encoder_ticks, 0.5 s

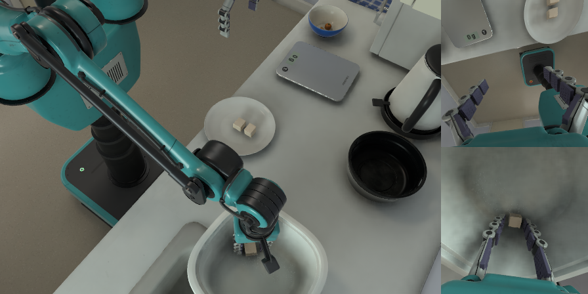R joints -1 66 119 0 90 51, 741 -161 43, 0 0 -100, -76 -65 0, 41. L joints 14 4 129 0 90 -14, 400 273 205, 0 0 -100, 0 -100 0, 116. Torso joints 270. Camera 831 -394 878, -31 41 -86, 81 59 -1
2033,2799,3405,2049,3071,2625,41,2213,2096,3521,2048,3071,1883,116,270

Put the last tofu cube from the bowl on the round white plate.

2033,2807,3411,2049,3071,2625,21,2213,2096,3521,2048,3071,1883,116,270
